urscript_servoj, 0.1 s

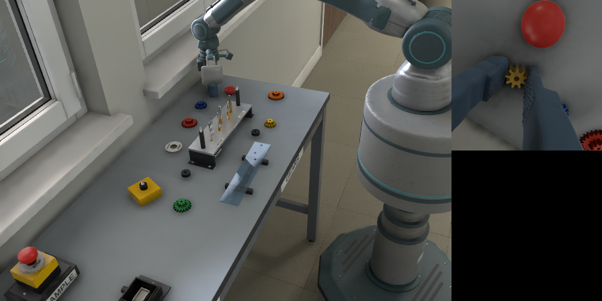R joints -10 67 63 3 52 -41, 715 134 12, -4 3 -100, -76 65 5, 25. Torso joints 170. Base. Camera -342 1108 858, 57 -55 -61, -73 -68 -8
servoj([-0.1786, 1.1643, 1.0943, 0.0521, 0.9143, -0.7155])
rq_move(184)
set_torso([0.170])
set_base([0.000, 0.000, 0.0000])

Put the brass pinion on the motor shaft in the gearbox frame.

servoj([-0.1789, 1.1491, 1.1007, 0.0501, 0.9222, -0.7132])
rq_move(206)
